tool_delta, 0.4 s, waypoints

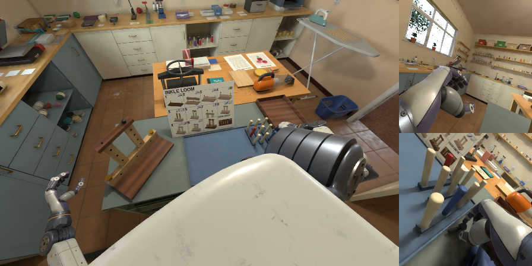R 488 721 472, -11 99 4, -61 -10 79, 8, tips 15 30 124, 15 63 125, 6 44 67, -9 40 59, -21 40 53. L -553 603 174, 12 31 94, 79 55 -28, 46, tips 15 -16 124, 20 -77 125, 4 -77 125, -13 -78 121, -28 -80 109. Base. Camera 1609, 0 83 56, 100 0 0

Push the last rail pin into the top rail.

R500501474500500500492t500505499i500494499m500501499r499502500l500501499 L500500500500500500501t500500500m500500500r500500500l500500501 B500500500
